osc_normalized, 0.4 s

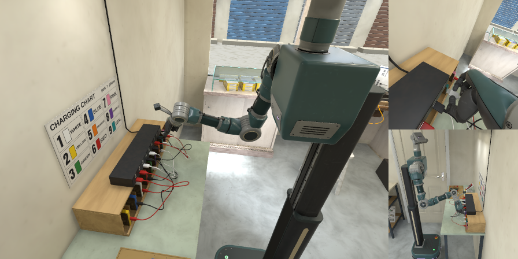R 519 -279 128, 37 9 -92, 10 -99 -6, 4, tips 18 33 106, 18 60 108, 7 45 63, -10 43 56, -22 42 51. Base. Camera 286 590 731, 8 -84 -54, -99 -12 3

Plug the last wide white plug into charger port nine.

[0.026, -0.001, -0.003, 0.000, 0.000, 0.000, 1.00, 0.000, 0.000, 0.000, 0.000, 0.000, 0.000, 0.000, 0.000, 0.000, 0.000, 0.000, 0.000, 0.000, 0.000, 0.000, 0.000, 0.000, 0.000]
